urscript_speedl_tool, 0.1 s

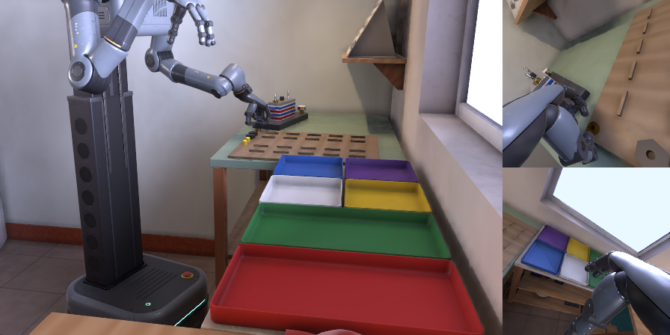R -154 36 1276, 0 100 0, 88 0 -48, 96, tips 17 -13 122, 29 106 123, 6 107 125, -18 107 121. L 24 369 1844, 0 100 0, -77 0 -64, 15, tips 18 -25 108, 26 -68 109, 6 -44 75, -13 -41 67. Base. Camera 1198, 0 28 96, 100 0 0

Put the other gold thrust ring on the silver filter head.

speedl(in_tool([0.000, 0.000, 0.000, 0.00, 0.00, 0.00]), a=5) # right
rq_move(0) # right
set_thumb([0.000, 0.000, 0.000]) # right
set_index([0.000, 0.000, 0.000]) # right
set_middle([0.000, 0.000, 0.000]) # right
set_ring([0.000, 0.000, 0.000]) # right
speedl(in_tool([-0.002, -0.008, 0.051, 0.00, 0.00, 0.00]), a=5) # left
rq_move(216) # left
set_thumb([0.000, 0.000, 0.000]) # left
set_index([0.000, 0.000, 0.000]) # left
set_middle([0.000, 0.000, 0.000]) # left
set_ring([0.000, 0.000, 0.000]) # left
set_base([0.000, 0.000, 0.00])
